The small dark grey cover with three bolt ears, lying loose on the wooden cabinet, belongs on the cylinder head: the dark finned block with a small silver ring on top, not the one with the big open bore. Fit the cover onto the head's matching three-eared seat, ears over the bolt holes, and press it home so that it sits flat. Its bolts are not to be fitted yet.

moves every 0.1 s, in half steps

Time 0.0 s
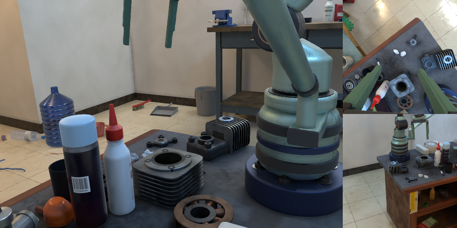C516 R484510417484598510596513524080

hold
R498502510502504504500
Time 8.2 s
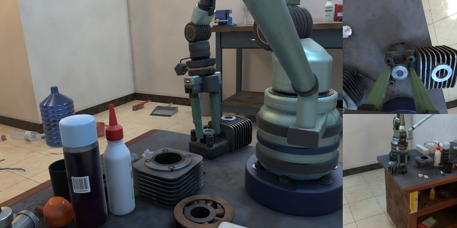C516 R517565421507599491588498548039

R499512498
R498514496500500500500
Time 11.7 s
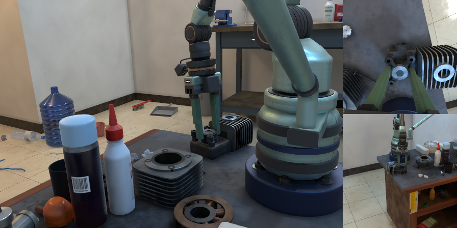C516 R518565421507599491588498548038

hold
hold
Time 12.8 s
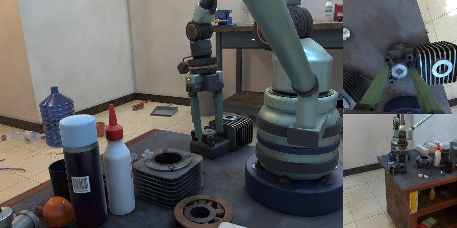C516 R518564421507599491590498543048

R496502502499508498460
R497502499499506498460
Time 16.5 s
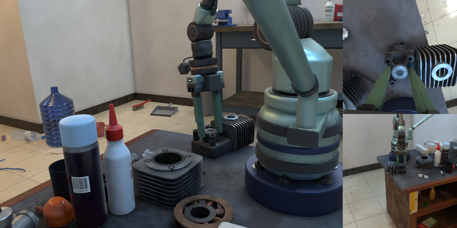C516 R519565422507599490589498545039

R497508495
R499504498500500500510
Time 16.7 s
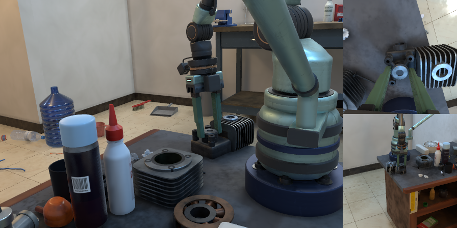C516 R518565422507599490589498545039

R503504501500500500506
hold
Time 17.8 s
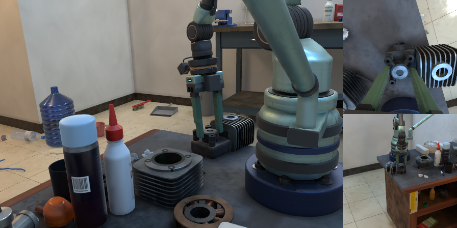C516 R519564422507599490589498545045

R499436503
R496414506501500502536
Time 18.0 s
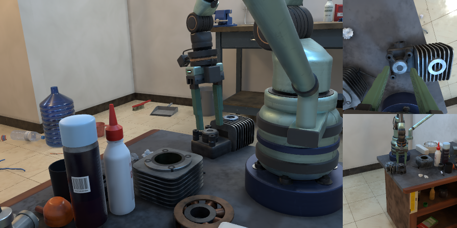C516 R518558422507599490589498545045

R489406514511500508500
R481406525521500516500
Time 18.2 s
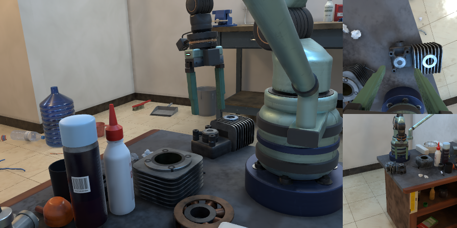C516 R517548424504600494589499545078

R473414536531500522500
R469430545537500526500
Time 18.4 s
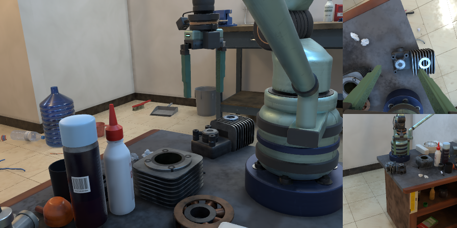C516 R516540426499600502589500545080

R465444551537500526500
R463454552531500522500
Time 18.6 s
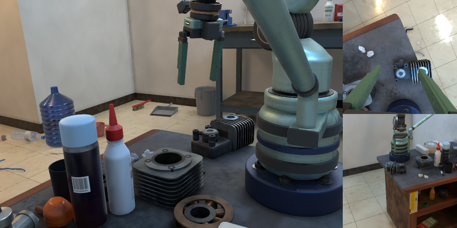C516 R512534431489598515589503545080

R469468542521500514500
R479480530510500506500
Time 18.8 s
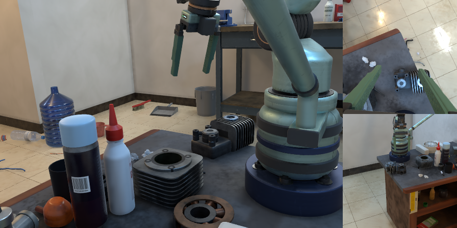C516 R508529437481595526589505545080

R488492517504500503500
hold
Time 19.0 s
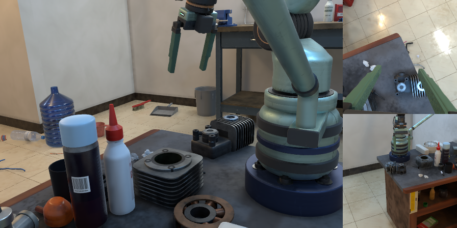C516 R507527439481594528589505545080

hold
hold
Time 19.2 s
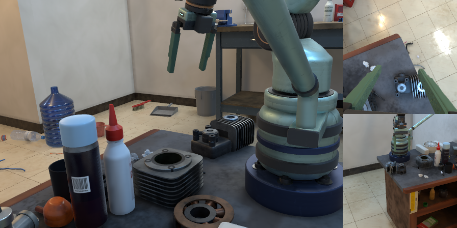C516 R506528439480594528589505545080

hold
hold
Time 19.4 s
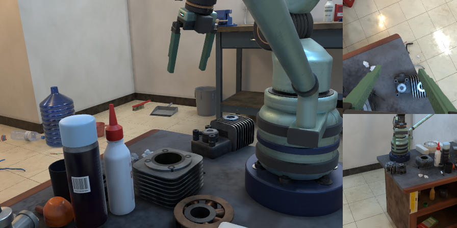C516 R506528439480594528589505545080

hold
hold
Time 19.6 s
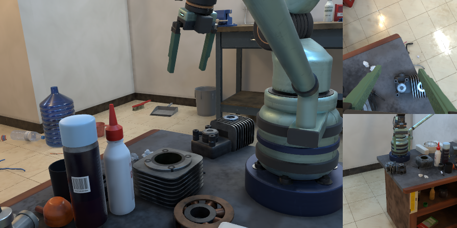C516 R506528439480594528589505545080

hold
hold
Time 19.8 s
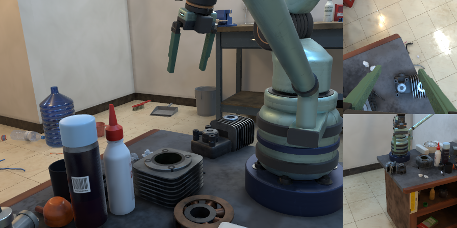C516 R506528439480594528589505545080

done
